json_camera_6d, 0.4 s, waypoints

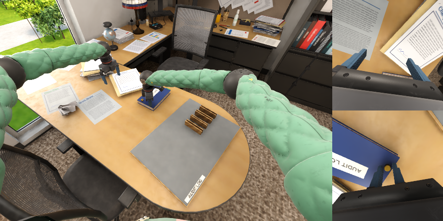R -110 -52 1024, 0 66 75, 15 74 -65, 26. L -375 -227 1039, 0 66 75, 55 -63 55, 110. Base. Head 2 48. Camera 783, 0 -66 -75
{"right": {"position": [-0.110, -0.052, 1.024], "rotation": [0.989, -0.112, 0.098, 0.149, 0.742, -0.654], "gripper": 0.026}, "left": {"position": [-0.375, -0.227, 1.039], "rotation": [-0.837, -0.413, 0.360, 0.548, -0.628, 0.553], "gripper": 0.110}, "base": [0.000, 0.000, 0.000], "head": [0.032, 0.836]}

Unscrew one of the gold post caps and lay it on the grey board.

{"right": {"position": [-0.110, -0.052, 1.024], "rotation": [0.969, -0.187, 0.163, 0.249, 0.726, -0.641], "gripper": 0.012}, "left": {"position": [-0.375, -0.227, 1.039], "rotation": [-0.836, -0.413, 0.360, 0.548, -0.628, 0.553], "gripper": 0.110}, "base": [0.000, 0.000, 0.000], "head": [0.032, 0.834]}
